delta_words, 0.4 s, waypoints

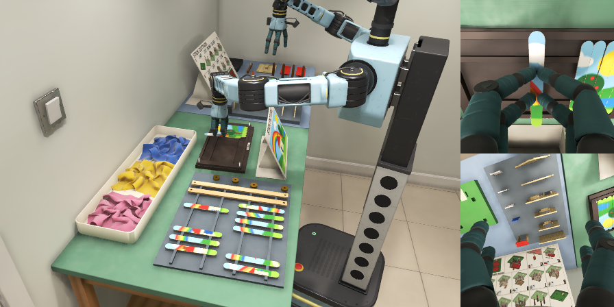R 218 477 1573, 0 100 0, -48 0 -88, 112, tips 19 -66 131, 19 66 131, -19 66 131, -19 -66 131. L -24 723 1231, 1 100 0, 16 0 99, 1, tips 18 8 130, 19 -9 130, -19 -9 130, -19 8 129. Base. Camera 798, 1 56 83, 100 -2 0

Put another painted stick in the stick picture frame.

R near 1 tipaway 0 L right 4 away 32 tipleft 1 close 1t500491496i500513494m500515493r500487493 B500500500
